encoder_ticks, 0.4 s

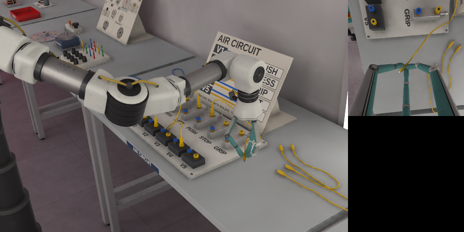R joints 48 55 -43 68 69 -87 46, 589 -566 90, 5 7 -100, 74 -68 -1, 4, tips 0 -13 198, 5 3 197, -4 4 197. Torso joints 519. Base. Camera -322 -1390 902, 54 69 -48, 76 -64 -7
2590,2678,1555,2827,2833,1056,2571,4,0,-13,198,5,3,197,-4,4,197,519,0,0,2048

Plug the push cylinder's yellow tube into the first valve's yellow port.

2508,2768,1704,2896,3030,1134,2546,30,1,14,187,-18,-17,182,13,-18,186,519,0,0,2048
